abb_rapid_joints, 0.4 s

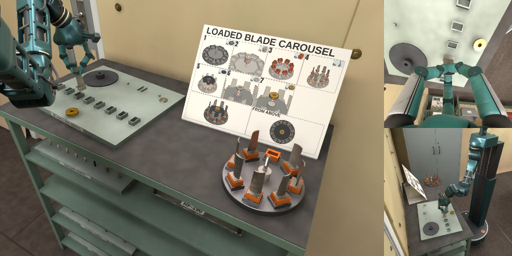R joints -30 36 97 -37 -107 -137, 527 186 121, 1 0 -100, -84 54 -1, 1, tips 0 -6 150, 7 4 150, -11 6 153. Torso joints 678. Base. Camera -165 -396 523, 77 22 -59, 30 -95 4
MoveAbsJ [-30.2,36.3,96.9,-37.0,-107.4,-136.8], vmax, fine, tool0;
g_MoveTo 0.9;
Set_thumb [0.0,-6.2,149.8];
Set_index [6.7,3.9,149.6];
Set_middle [-10.6,6.1,152.7];
Set_torso [678.1];
Set_base [0.0,0.0,0.0];

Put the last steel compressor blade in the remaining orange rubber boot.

MoveAbsJ [-22.2,34.3,104.3,-38.9,-111.2,-140.7], vmax, fine, tool0;
g_MoveTo 19.0;
Set_thumb [-1.0,10.8,138.9];
Set_index [-16.3,-6.6,132.6];
Set_middle [21.4,-12.9,125.8];
